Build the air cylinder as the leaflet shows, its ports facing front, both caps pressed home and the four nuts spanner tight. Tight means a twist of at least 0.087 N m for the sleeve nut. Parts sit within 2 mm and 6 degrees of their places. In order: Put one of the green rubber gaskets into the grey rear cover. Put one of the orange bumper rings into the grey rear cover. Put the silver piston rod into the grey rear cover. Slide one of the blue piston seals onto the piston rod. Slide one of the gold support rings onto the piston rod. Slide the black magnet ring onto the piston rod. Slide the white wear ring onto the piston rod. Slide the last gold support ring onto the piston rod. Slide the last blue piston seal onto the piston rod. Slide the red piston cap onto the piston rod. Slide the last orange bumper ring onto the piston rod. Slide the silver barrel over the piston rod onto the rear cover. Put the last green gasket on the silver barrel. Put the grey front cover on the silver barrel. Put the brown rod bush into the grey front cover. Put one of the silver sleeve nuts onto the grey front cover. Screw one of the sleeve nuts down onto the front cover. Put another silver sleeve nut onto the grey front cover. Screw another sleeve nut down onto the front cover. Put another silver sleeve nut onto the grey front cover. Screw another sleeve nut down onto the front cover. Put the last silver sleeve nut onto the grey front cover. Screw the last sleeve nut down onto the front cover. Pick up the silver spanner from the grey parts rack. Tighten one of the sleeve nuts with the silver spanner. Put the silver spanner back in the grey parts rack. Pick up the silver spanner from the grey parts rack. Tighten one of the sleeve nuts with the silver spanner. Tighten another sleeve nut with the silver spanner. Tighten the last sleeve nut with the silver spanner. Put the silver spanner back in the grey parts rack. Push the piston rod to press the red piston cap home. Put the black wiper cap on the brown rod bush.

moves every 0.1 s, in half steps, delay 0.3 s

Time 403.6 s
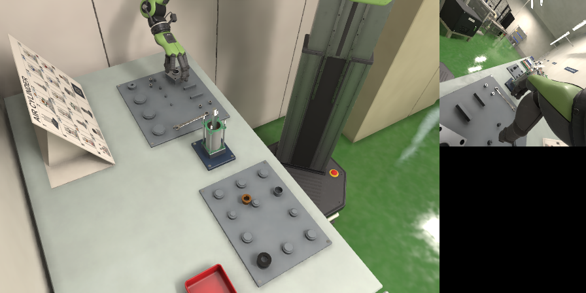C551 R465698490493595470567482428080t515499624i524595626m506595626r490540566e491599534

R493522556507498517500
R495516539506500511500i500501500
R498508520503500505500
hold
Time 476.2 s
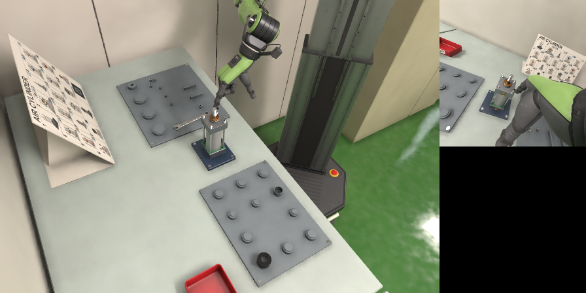C551 R515681438512598486407506465073t515487623i515607623m506544574r490541566e529647526

hold
R504500496
hold
R504500496
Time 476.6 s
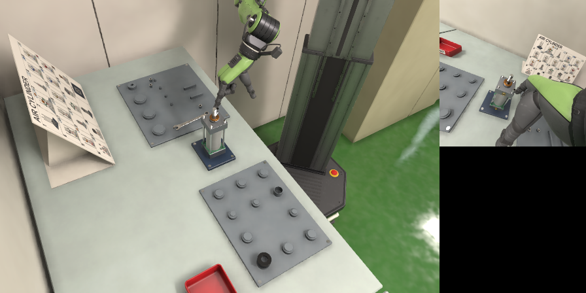C551 R515681438512598486407506465072t515487623i515605624m506544574r490541566e529647526

hold
Ri503499501
hold
hold
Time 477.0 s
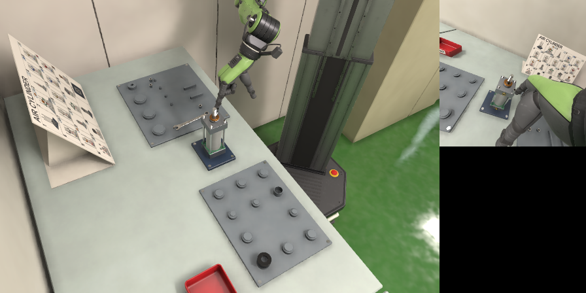C551 R516681437512598486406506465072t515487623i515604624m506544574r490541566e529648526

R504500496i503500500
R505500494500498500500i503501500
Ri503502500
Ri504503499
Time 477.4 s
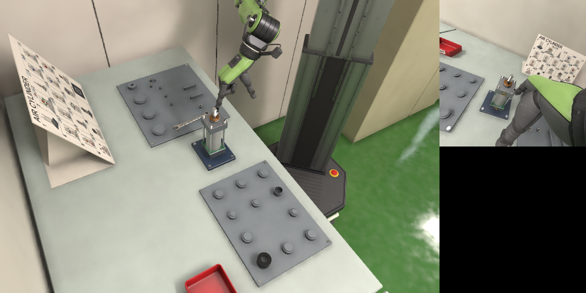C551 R516681437512598486406507465071t515487623i515603625m506544574r490541566e529648525

hold
Ri504503499
hold
Ri504503500
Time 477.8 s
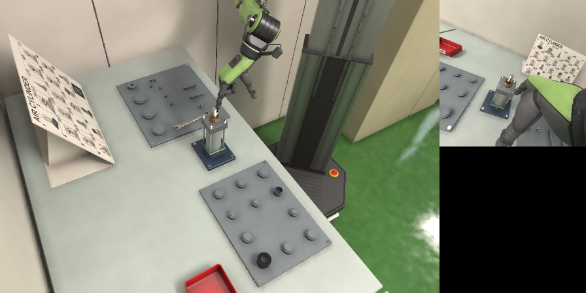C551 R516681437512598486406507465071t516488623i515604624m506544574r490541566e530648525

hold
Ri504503499
hold
hold
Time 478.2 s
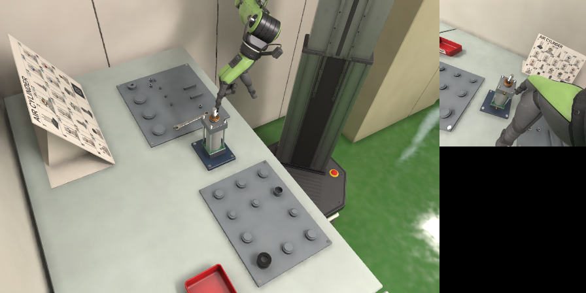C551 R516681437512598487406507465072t516488623i515605624m506544574r490541566e530648525

hold
R504500493i505503499
Ri505502500
Ri505500501
R503500494i505498501
Ri505496502
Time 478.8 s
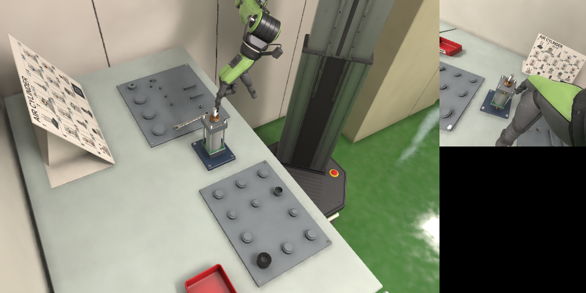C551 R516681437512598487406507465072t515487623i515606623m506544574r490541566e530648525

Ri505495502
Ri504494502
Ri504493502
Ri504492502
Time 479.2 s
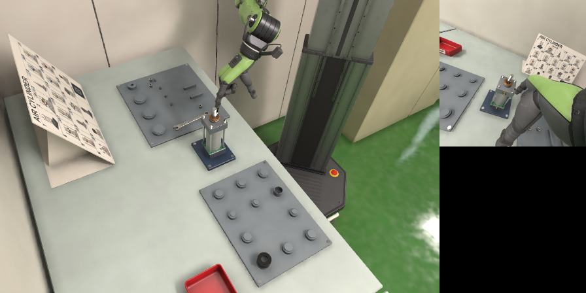C551 R516681437512598486406507466072t515487623i515604624m506544574r490541566e530648525

R504500501i504491503
R506498505499498501500i504490503
R506492505i503490503
R504488498i501497501
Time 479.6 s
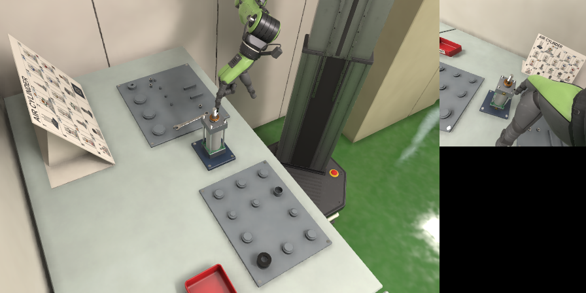C551 R516681437512598486406507466071t515487623i515603624m506544574r490541566e529648525

R501486493501500501500i497508498
R498488487i497511497
R498494485500500500500i497509497
R499500486
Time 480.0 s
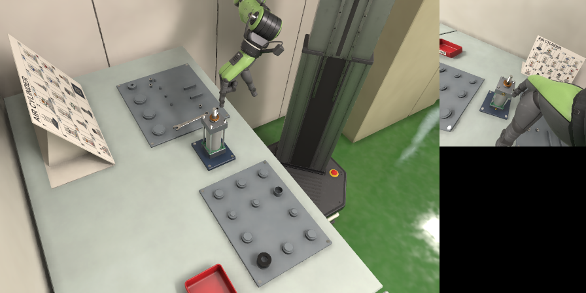C551 R516678438511598486406506465068t516488623i518596626m506544574r490541566e529647525

R501506493
R501506499
R500506500500500500500
R500506500
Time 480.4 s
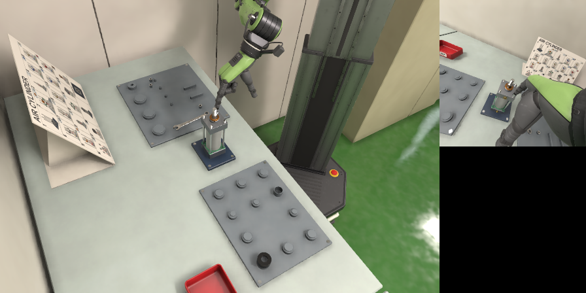C551 R516678435511598486407506465072t516488623i515605624m506544574r490541566e529649523

R500506500
R501506501500500500500
hold
hold
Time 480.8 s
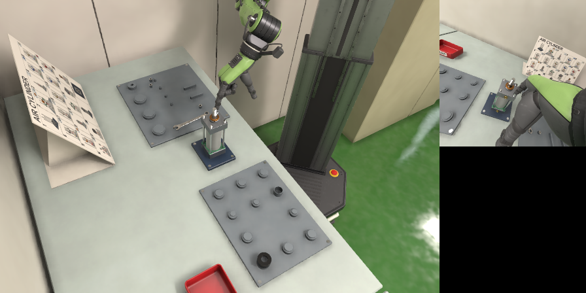C551 R516679435512598486407506465072t516488623i515605624m506544574r490541566e530649523

hold
hold
hold
hold
hold
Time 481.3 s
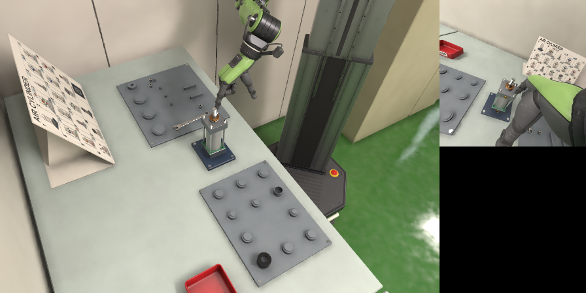C551 R516679435512598486407506465072t516488623i515605624m506544574r490541566e530649523

Ri500499500
Ri500498500
Ri500497501
Ri500496501
Ri500494502
Ri500493502
Ri499492502
Ri499491502
Ri500490503
Ri500489503
Ri500488503
hold
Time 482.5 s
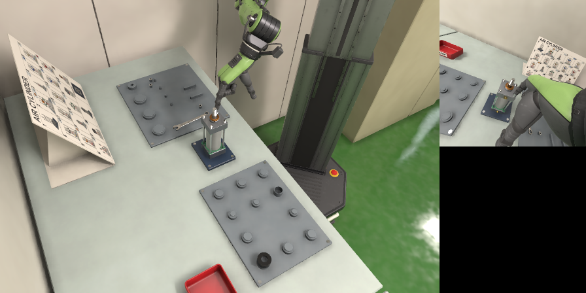C551 R515679435511598485407506464071t516487623i515603624m506544574r490541566e529648523

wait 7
R507508501
hold
R506512500
hold
R507512501503500497500
hold
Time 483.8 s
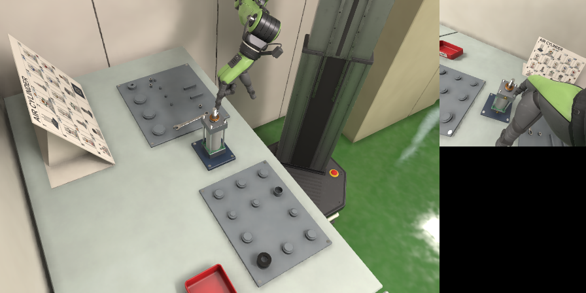C551 R515679435511598485407505464070t516487623i515602625m506544574r490541566e529648523

hold
R507512501
hold
hold
hold
